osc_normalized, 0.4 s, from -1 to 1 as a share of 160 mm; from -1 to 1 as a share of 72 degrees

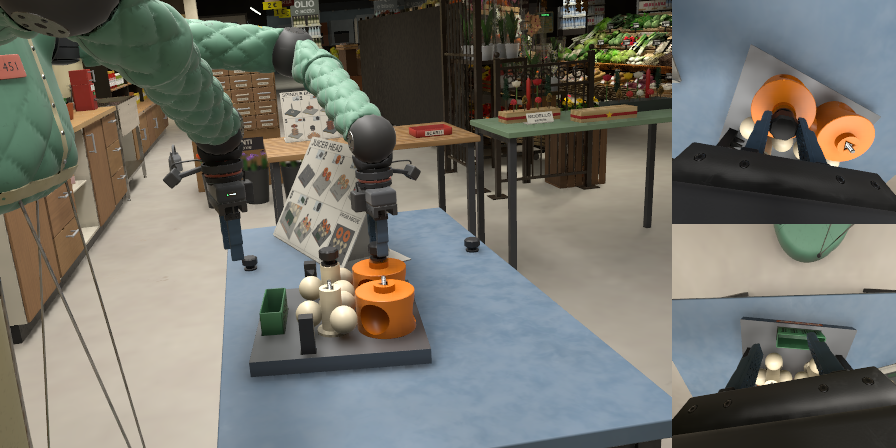R 530 -75 1015, 0 1 -100, -45 89 0, 62. L 772 69 959, 0 0 -100, 37 -93 0, 34. Base. Camera 870 -1137 1354, -14 95 -27, 99 12 -8

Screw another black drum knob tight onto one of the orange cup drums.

[0.001, -0.003, -0.001, 0.000, 0.000, 0.000, -0.13, -0.003, -0.007, 0.000, 0.003, 0.000, -0.658, 0.99, 0.000, 0.000, 0.000]
